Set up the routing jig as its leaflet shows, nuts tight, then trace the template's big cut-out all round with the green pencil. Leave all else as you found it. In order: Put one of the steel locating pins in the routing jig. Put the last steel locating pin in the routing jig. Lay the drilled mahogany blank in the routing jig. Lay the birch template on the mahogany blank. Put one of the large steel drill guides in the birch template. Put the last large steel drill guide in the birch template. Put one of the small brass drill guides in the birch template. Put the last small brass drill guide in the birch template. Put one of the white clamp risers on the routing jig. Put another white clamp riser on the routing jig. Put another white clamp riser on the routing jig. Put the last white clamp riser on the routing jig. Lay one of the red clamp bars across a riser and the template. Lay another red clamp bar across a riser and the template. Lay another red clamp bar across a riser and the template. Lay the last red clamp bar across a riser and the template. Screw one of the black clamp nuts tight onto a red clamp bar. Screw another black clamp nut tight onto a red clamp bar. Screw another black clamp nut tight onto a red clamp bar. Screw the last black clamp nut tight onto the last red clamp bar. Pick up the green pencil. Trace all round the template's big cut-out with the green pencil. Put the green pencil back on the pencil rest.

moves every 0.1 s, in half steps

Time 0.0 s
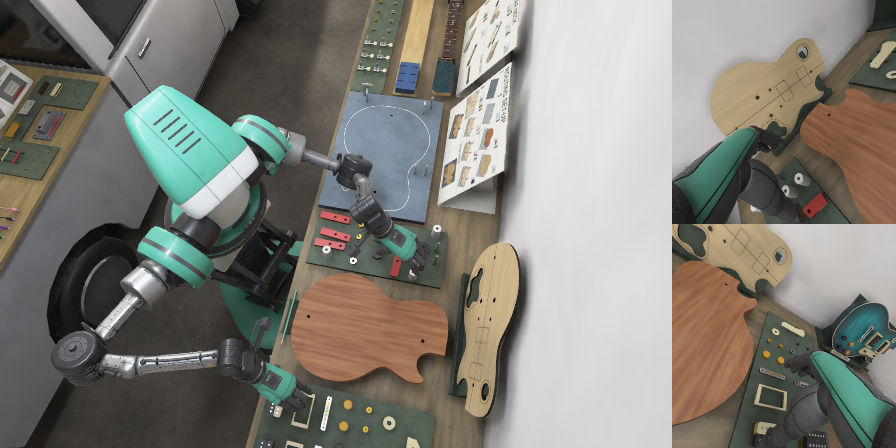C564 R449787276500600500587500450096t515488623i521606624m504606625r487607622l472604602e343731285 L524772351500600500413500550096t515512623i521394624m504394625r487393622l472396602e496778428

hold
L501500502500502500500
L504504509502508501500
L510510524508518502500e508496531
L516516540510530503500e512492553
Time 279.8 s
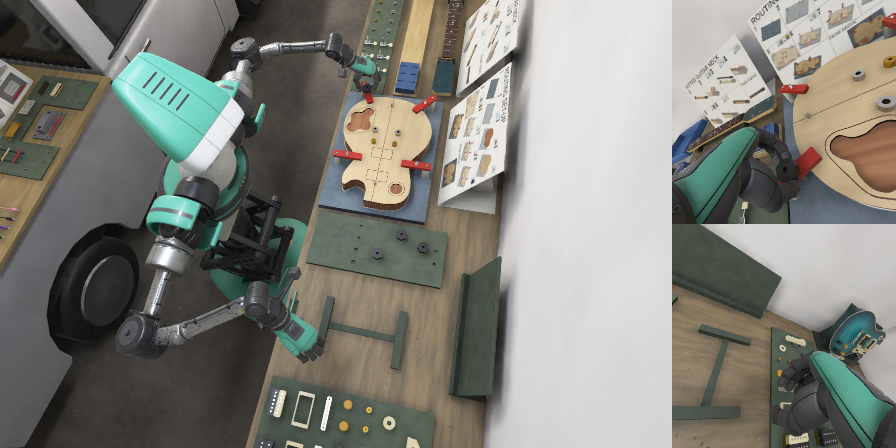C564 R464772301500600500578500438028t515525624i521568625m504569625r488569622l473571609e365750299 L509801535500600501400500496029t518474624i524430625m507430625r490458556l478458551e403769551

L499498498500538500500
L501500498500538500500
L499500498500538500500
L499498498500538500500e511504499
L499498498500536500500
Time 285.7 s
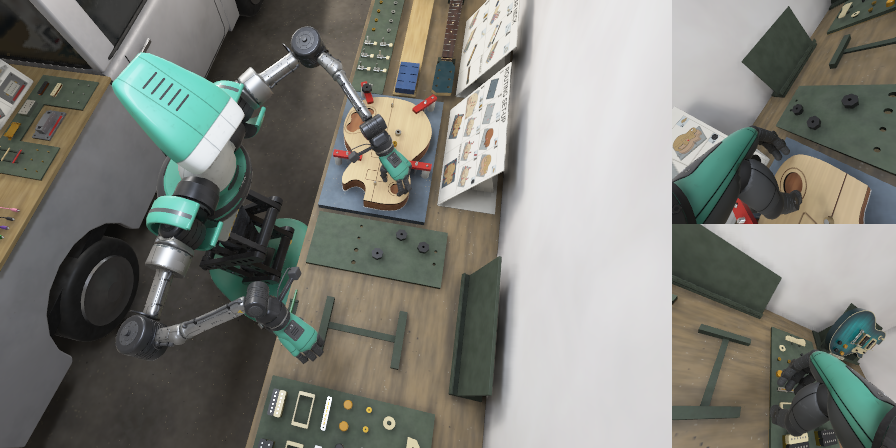C564 R464772301500600500578500437028t515525624i521568625m504569625r488569622l473571609e365751299 L526796425500600501431499572052t515487624i524420626m507420625r490460566l479461559e466731510

L518496393498504499500
L518502395498506499500e530504403
L515512404501504498500
L514526423501502498500
L511540447499502498500
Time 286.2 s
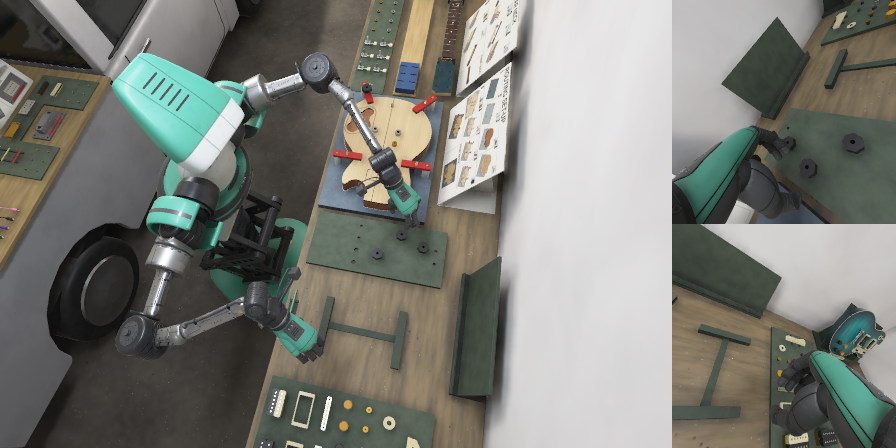C564 R464772300500600500578500437028t515525624i521568625m504569625r488569622l473571609e365751299 L531798397499600501434498575052t515487624i524420626m507420625r490460566l479461559e474734485

L510548474499502498500
L507542491
L504522501
L501504502
hold
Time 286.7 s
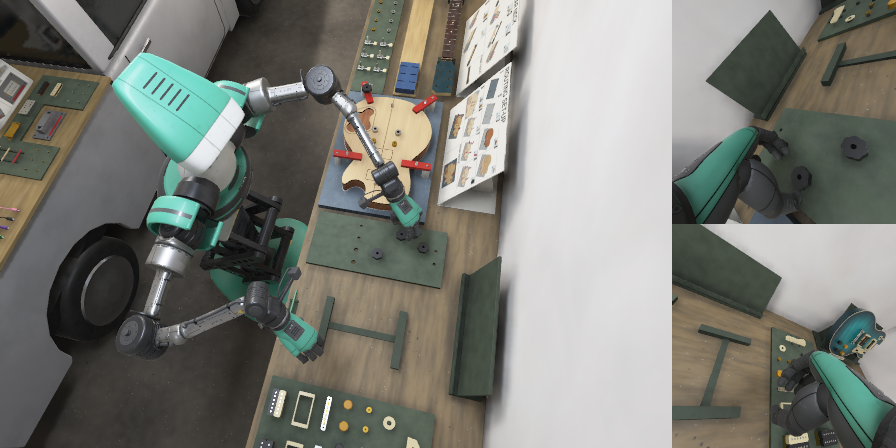C564 R464772301500600500578500438028t515525624i521568625m504569625r488569622l473571609e365751299 L532807391500600501435499576052t515487624i524420626m507420625r490460566l479461559e476738481

hold
L499520502t500499500i499501500
L499540504e501508496
L499542504e502510494
L499530502
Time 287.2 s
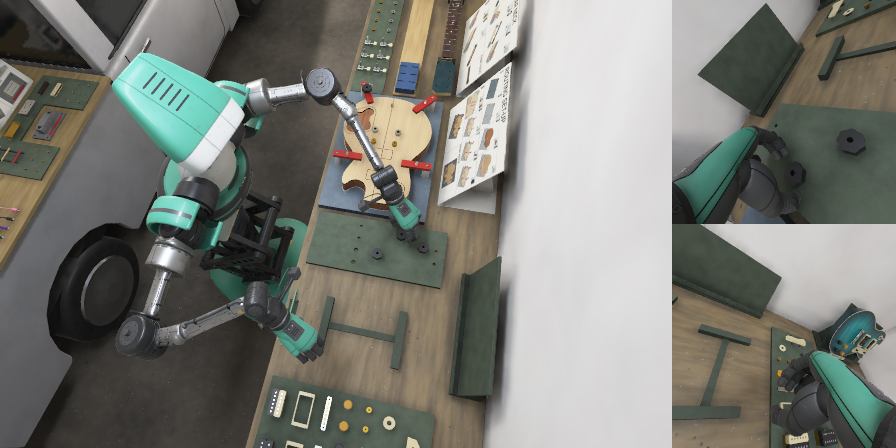C564 R464772301500600500578500438028t515525624i521568625m504569625r488569622l473571609e365751299 L532813392500600501435499576051t515486624i523421626m507420625r490460566l479461559e476740480

L499526502
L499524502
L500514500
L500504500
hold
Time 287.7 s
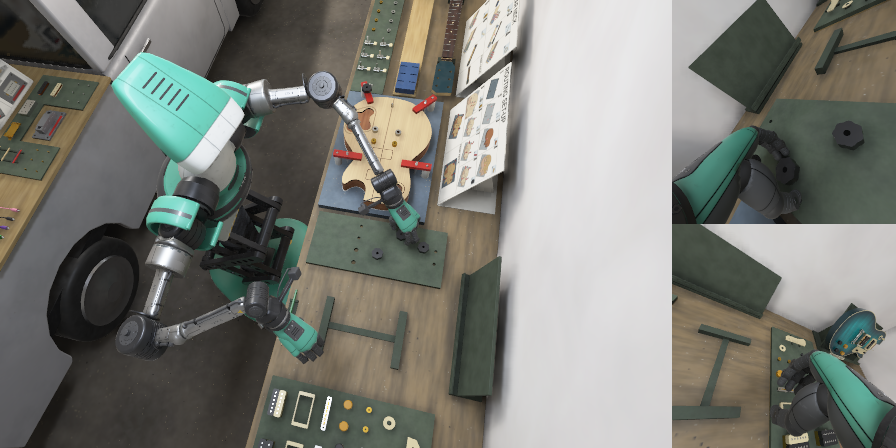C564 R464772301500600500578500438028t515525624i521568625m504569625r488569622l473571609e365751299 L532818392500600501435499576051t515486624i523421626m507420625r490460566l479461559e476743480

hold
Lt500497500i500503500m500502500
L500498500t500495500i500505500m500505500
hold
Lt499496500i500505500m500504500
Lt499496500i500505500m500504500
Li500505500m500504500
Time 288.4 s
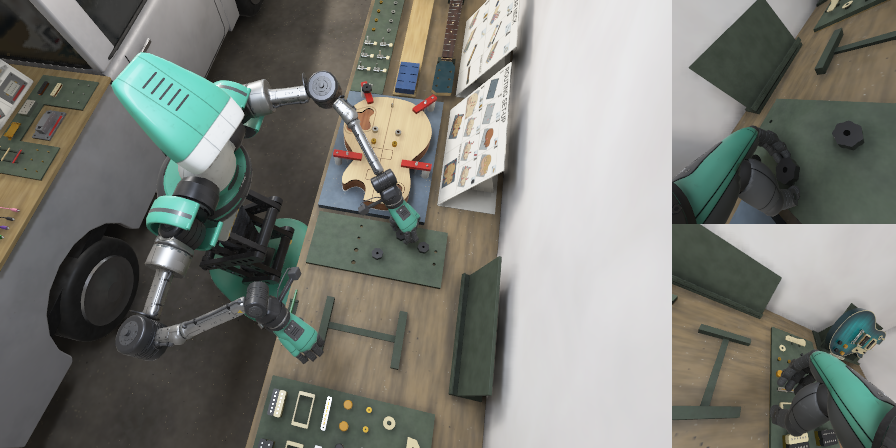C564 R464772300500600500578500438028t515525624i521568625m504569625r488569622l473571609e365751299 L532818392500600501435499576039t515480624i523427626m507426625r490460566l479461559e476743480

Lt500497500i500506500m500504500
Lt500496500i500506499m500504500
Lt500501500i500501499m500504500
Lm500504500
Li500499500m500504500
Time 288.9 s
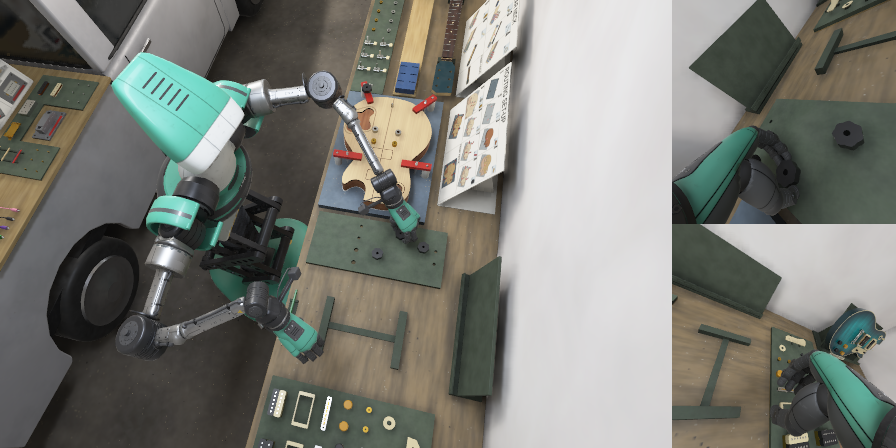C564 R464772301500600500578500438028t515525624i521568625m504569625r488569622l473571609e365751299 L532818392500600501435499576034t514480624i524431625m507432625r490460566l479461559e476743480

Lt501492499i500503500m500501500
Lt501486498i500506500m500502499r500500497l500500498
Lt501489498i500504499m500501499l501500497
Li499504499m499503499r500500497
Lt501490498i499506498m499504498r500500497l501499497
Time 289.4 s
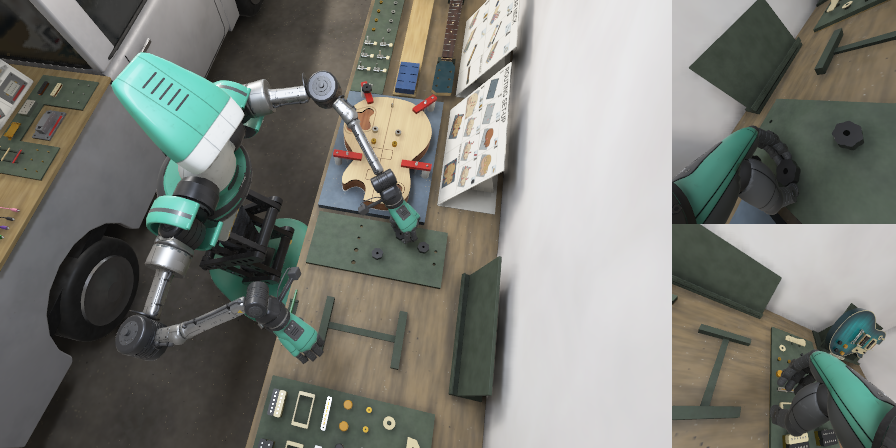C564 R464772301500600500578500438028t515525624i521568625m504569625r488569622l473571609e365751299 L532818392500600501435499576032t515477624i524431625m507431625r490460563l479461557e476743480

Lt501489498i499507498m500506498r500500497
Ll500500498
Lr500500497l500500498
Lt501488498l500500498
hold
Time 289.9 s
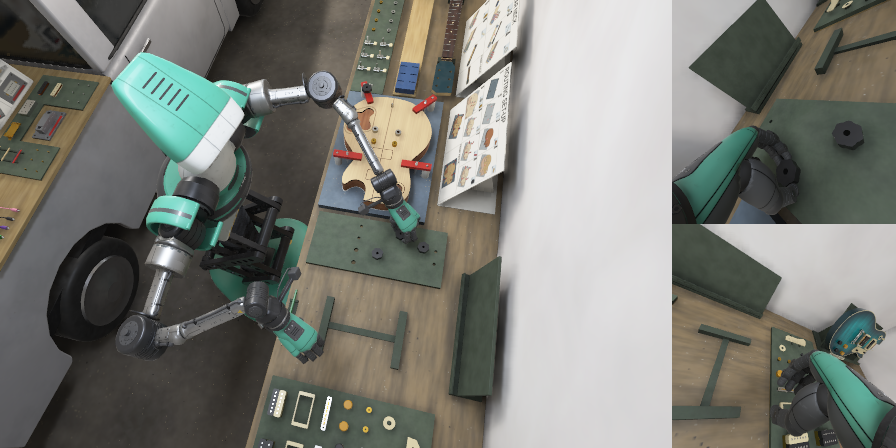C564 R464772301500600500578500438028t515525624i521568625m504569625r488569622l473571609e365751299 L532818392500600501435499576031t515478624i524431625m507432625r490460559l479460553e476743480

L498496499i499506499r500499498l500499498
L498484499
L500468500
L498444499r499499499l500499499
L498426501
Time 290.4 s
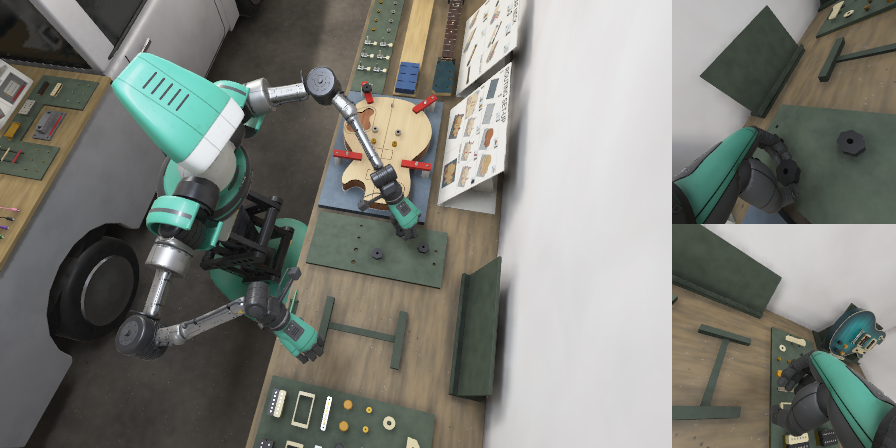C564 R464772300500600501578500438028t515525624i521568625m504569625r488569622l473571609e365751299 L532809392500600501435500576031t515478624i524431625m507432625r490459557l478459551e476740481

L499412510e491460516
L502412523t501489498m499504499r500498499e488458526
L513428549500502500500t501488497m499505498
L523452573500504500500t501486497i499508498m499506498
L526476589499504502500t501484497i499509498m500507498
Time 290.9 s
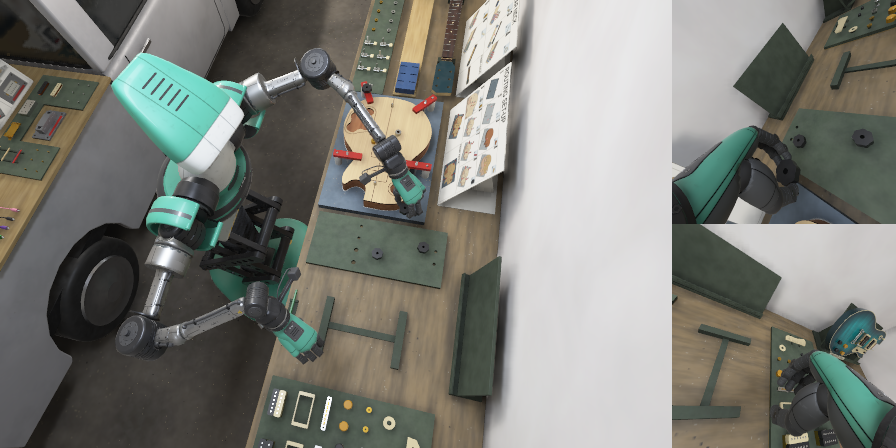C564 R464772300500600501578500438028t515525624i521568625m504569625r488569622l473571609e365751299 L535791404501600501436500577031t515477624i524431625m506432625r490457556l478459551e473733491

L527492595499504502500e489512566
L527500593500504500500e487510559
L528498591502504501500t501484496e485510552
L527500593502504501500
L529500596500504500500
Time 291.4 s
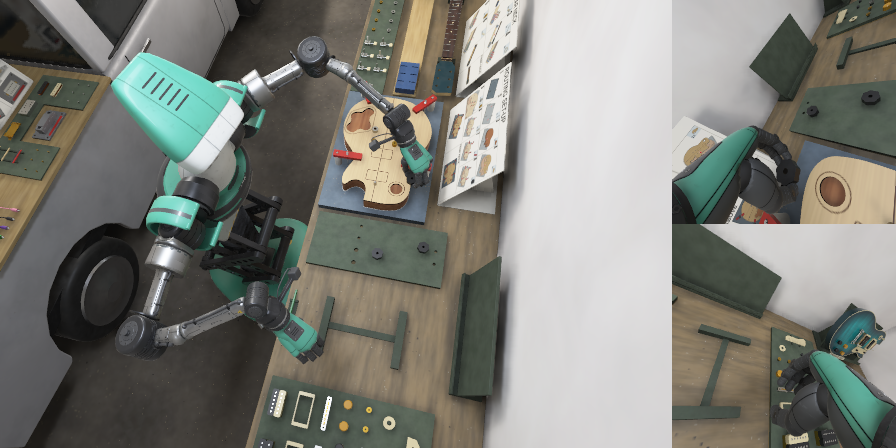C564 R464772300500600501578500438028t515525624i521568625m504569625r488569622l473571609e365751299 L542791430501600501439500579030t514477624i524431625m506432625r490457556l478459551e469736507

L528500599499504502500
L526502597499504502500
L522510575e488512526
L517520551502502501500e495506511
L510524524
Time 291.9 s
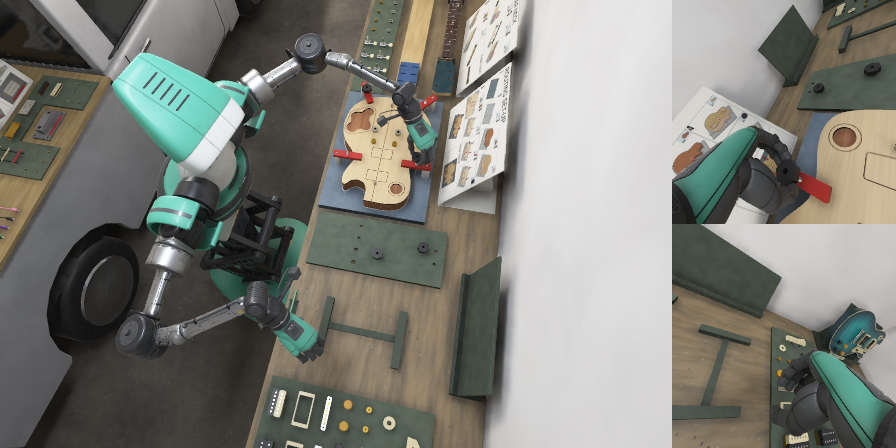C564 R464772301500600500578500437028t515525624i521568625m504569625r488569622l473571609e365751299 L548794450500600501441499581030t514477624i524431625m506432625r490457556l478459551e466741516

L502524507
hold
L499504502
L500500500
hold
hold
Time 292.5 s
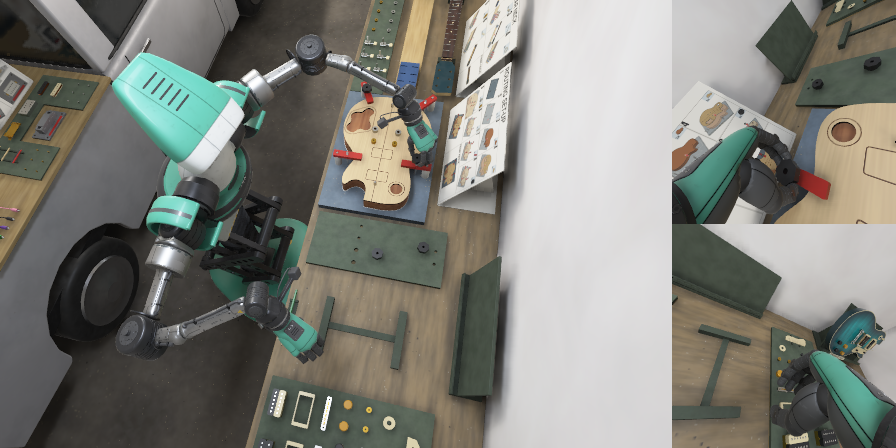C564 R464772301500600500578500438028t515525624i521568625m504569625r488569622l473571609e365751299 L548796451500600501441499581030t514477624i524431625m506432625r490457556l478459551e466742516

hold
L500502500
L500506500
L501508498
L501508498
L500508500
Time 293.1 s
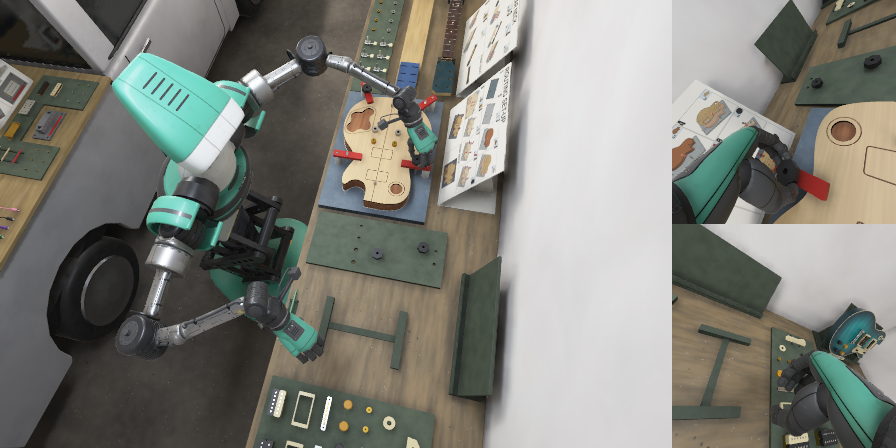C564 R464772301500600500578500438028t515525624i521568625m504569625r488569622l473571609e365751299 L548798450500600501441499581030t514477624i524431625m506432625r490457556l478459551e466743516

L500508500
L500506500
hold
L500500500
hold
hold
